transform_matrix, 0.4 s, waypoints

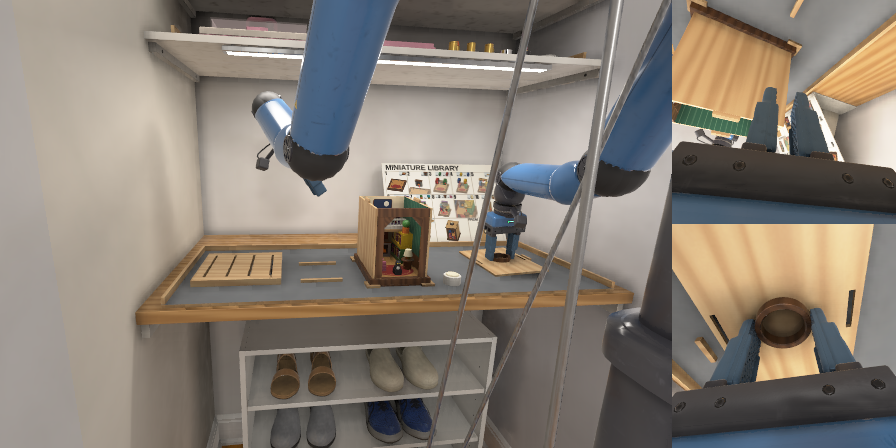R 587 -286 35, 13 -7 -99, 3 100 -7, 52. L 601 230 216, 14 -53 -84, 97 25 0, 17. Base. Camera -286 322 328, 96 -15 -22, -15 -99 2
right matrix: -0.991 0.028 0.134 0.587 0.018 0.997 -0.072 -0.286 -0.136 -0.069 -0.988 0.035; gripper: 0.052
left matrix: -0.211 0.967 0.140 0.601 0.811 0.253 -0.528 0.230 -0.546 0.002 -0.838 0.216; gripper: 0.017
base: 0.000 0.000 0.000

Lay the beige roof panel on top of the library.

right matrix: -0.990 0.028 0.136 0.587 0.018 0.997 -0.071 -0.286 -0.137 -0.068 -0.988 0.050; gripper: 0.043
left matrix: -0.212 0.967 0.141 0.601 0.811 0.254 -0.527 0.230 -0.546 0.003 -0.838 0.216; gripper: 0.018
